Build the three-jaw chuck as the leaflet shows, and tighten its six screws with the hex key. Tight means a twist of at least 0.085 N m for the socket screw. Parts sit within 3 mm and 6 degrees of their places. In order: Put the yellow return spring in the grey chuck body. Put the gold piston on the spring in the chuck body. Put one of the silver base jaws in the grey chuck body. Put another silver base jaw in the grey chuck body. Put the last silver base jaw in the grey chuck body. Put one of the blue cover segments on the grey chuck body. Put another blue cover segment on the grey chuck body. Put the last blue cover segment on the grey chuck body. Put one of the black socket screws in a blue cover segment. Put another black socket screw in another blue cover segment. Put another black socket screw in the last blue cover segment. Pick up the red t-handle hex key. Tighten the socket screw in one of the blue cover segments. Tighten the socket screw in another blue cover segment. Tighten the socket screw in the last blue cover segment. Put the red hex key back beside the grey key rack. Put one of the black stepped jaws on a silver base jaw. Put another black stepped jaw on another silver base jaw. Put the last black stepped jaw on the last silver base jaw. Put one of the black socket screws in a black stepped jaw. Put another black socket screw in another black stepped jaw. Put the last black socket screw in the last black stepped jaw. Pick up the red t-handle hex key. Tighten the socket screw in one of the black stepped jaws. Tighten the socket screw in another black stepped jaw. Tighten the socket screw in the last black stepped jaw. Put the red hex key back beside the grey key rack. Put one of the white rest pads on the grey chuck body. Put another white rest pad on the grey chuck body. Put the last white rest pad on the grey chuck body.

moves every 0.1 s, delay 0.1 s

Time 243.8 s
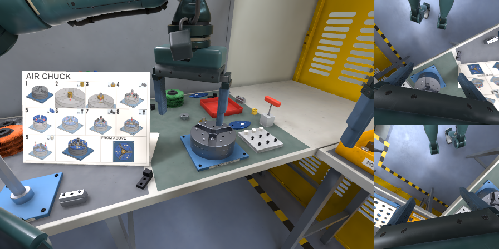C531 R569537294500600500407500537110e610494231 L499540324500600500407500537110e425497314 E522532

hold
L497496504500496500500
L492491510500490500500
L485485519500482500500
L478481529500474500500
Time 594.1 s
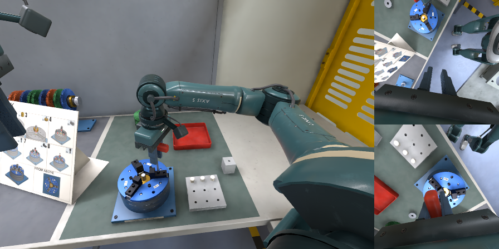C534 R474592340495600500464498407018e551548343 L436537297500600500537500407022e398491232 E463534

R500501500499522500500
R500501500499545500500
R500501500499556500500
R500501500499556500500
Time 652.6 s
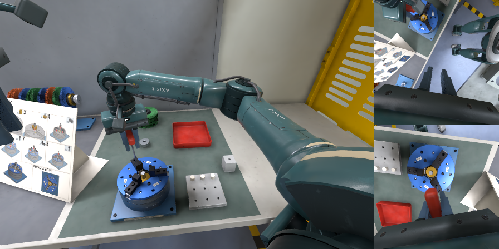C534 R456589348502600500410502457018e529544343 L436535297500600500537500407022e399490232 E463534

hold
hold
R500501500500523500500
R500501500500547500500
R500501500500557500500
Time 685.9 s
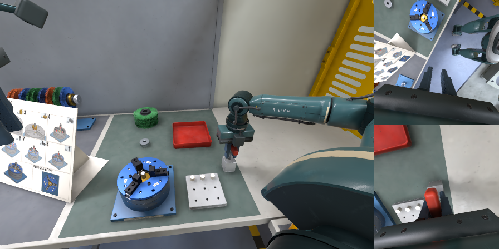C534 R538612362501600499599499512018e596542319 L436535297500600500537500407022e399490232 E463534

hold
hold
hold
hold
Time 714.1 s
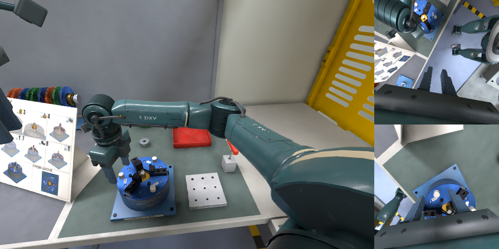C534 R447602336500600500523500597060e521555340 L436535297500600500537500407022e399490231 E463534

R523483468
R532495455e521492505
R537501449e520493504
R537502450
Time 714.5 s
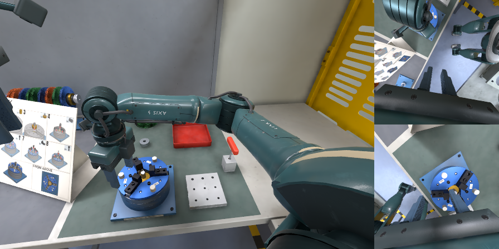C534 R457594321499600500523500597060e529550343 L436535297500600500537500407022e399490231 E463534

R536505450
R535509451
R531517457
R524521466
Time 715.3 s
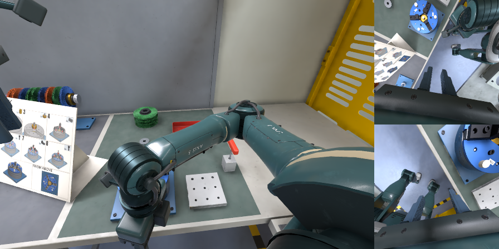C534 R477604293500600500524500597060e534558342 L436534297500600500537500407022e399490231 E463534

hold
hold
hold
hold
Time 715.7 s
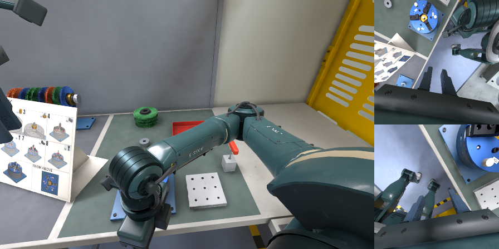C534 R477604293500600500523501597060e534558342 L436534297500600500537500407022e399490231 E463534

hold
hold
hold
hold
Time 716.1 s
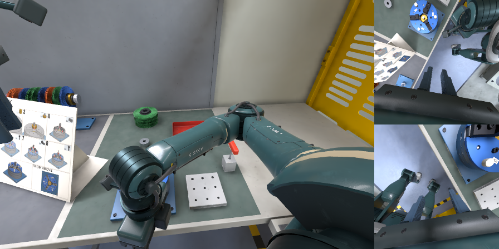C534 R477604293500600499523501597060e534558342 L436534297500600500537500407022e399490231 E463534

done
